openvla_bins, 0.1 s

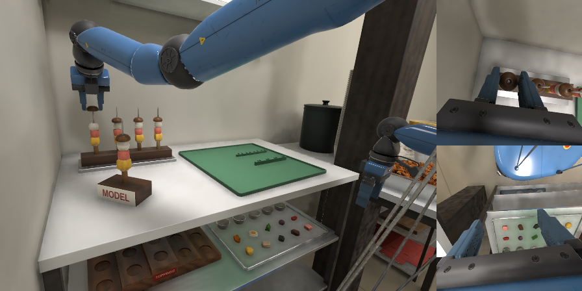R 476 166 704, -11 94 31, -78 11 -61, 94. L -403 -129 709, -34 64 68, 86 -8 51, 35. Camera 1129, 6 -96 -26

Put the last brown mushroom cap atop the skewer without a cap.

128 128 128 128 128 128 255 128 134 130 128 128 128 78
